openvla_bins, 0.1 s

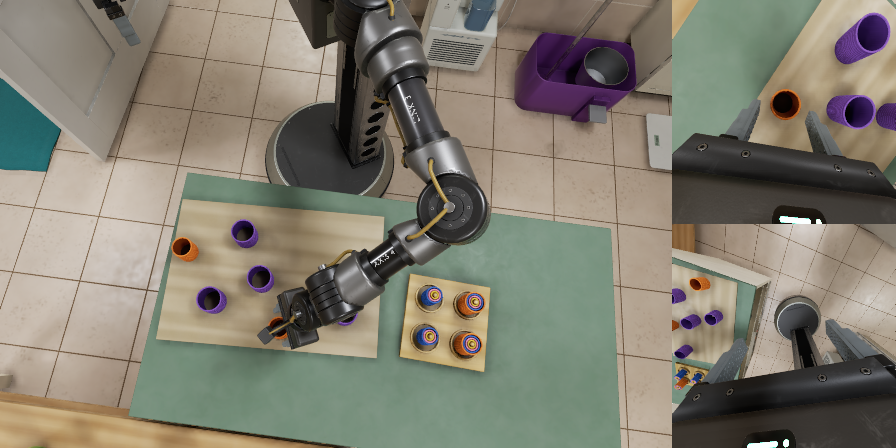R -384 -380 803, -3 28 96, -41 -88 25, 110. L -114 222 975, -40 36 84, -30 -92 26, 64. Camera 1101, 3 -28 -96

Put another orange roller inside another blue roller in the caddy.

128 128 128 128 128 128 255 124 128 129 128 130 132 148
